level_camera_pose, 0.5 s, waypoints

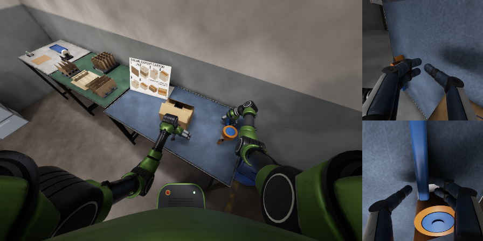R 385 848 523, -1 100 0, 94 1 -34, 44, tips 0 -30 145, 12 30 146, -12 31 146. L 45 808 373, 68 71 -18, -63 69 35, 5, tips 0 12 146, 12 -11 146, -12 -11 147. Base. Head 0 57. Camera 889, 0 84 54, 100 0 0
R596712381499600500594501466044t500500500i500500500m500500500 L511702343568571482437569535005t500500500i500500500m500500500 B500500500 E500500

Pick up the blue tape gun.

R596713381500600500594500466038t500502501i500497501m500496501 Lt500501500i500500499 E501500
